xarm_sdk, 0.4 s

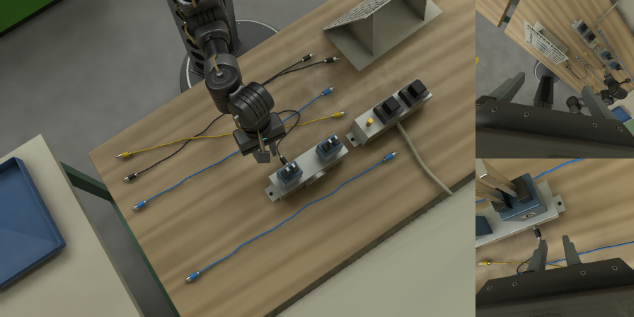R 383 -453 83, 22 -15 -96, -58 -81 0, 30. L 457 0 571, 0 0 -100, 0 -100 0, 110. Base. Camera 535 -691 1111, -19 18 -96, 87 48 -8
right.set_servo_cartesian([383.2, -452.5, 83.4, -179.8, -15.7, -35.8])
right.set_gripper_position(233)
left.set_servo_cartesian([457.1, 0.5, 571.0, -180.0, 0.0, 0.0])
left.set_gripper_position(850)
base.move(0.0, 0.0, 0.0)

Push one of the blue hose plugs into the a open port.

right.set_servo_cartesian([339.7, -493.1, 85.6, -179.9, -15.7, -50.2])
left.set_servo_cartesian([457.1, 0.6, 571.2, -180.0, 0.0, 0.0])
base.move(0.2, 0.0, 0.0)
